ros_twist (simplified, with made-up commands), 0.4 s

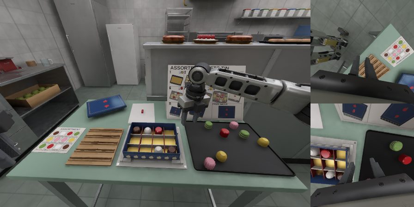R 473 -193 952, 0 0 -100, 21 -98 0, 46. L 308 310 1032, 0 0 -100, 94 34 0, 16. Base. Camera 129 -9 1271, 84 -9 -54, -10 -99 0

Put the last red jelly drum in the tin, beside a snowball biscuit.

right_twist: {linear: {x: -0.027, y: -0.228, z: -0.007}, angular: {x: 0.01, y: -0.01, z: -0.02}}
right_gripper: {position: 0.046}
left_twist: {linear: {x: 0.000, y: 0.000, z: 0.000}, angular: {x: 0.00, y: 0.00, z: 0.00}}
left_gripper: {position: 0.016}
cmd_vel: {linear: {x: 0.000, y: 0.000}, angular: {z: 0.000}}
